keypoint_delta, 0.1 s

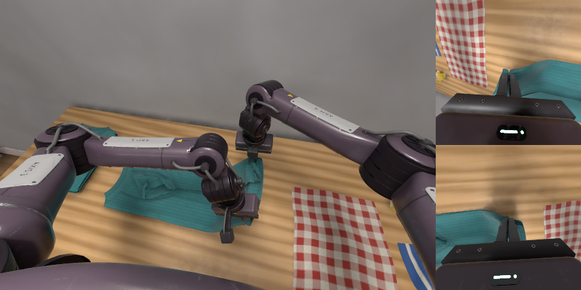R 126 585 414, 13 98 17, 97 -10 -21, 3. L 77 585 195, 34 94 -2, -92 34 19, 4. Base. Head 12 52. Camera 1595, 0 79 62, 100 0 0

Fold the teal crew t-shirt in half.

R500500500496501501504500499 L501501499496501501505498500 B500500500
